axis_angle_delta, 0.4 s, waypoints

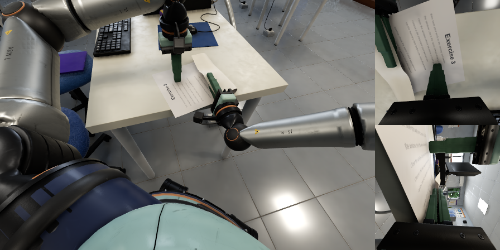R 490 170 759, 74 67 0, 10 -11 99, 2. L 439 263 758, 1 2 -100, -70 72 1, 0. Camera 102 35 1082, 49 27 -83, 49 -87 0

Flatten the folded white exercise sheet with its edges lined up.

right position: 0.0 0.0 0.0; rotation: 0.90 0.43 -0.02 0.3; gripper: 0.0
left position: -0.1 -0.1 -0.4; rotation: 0.39 -0.04 0.92 0.4; gripper: 0.0
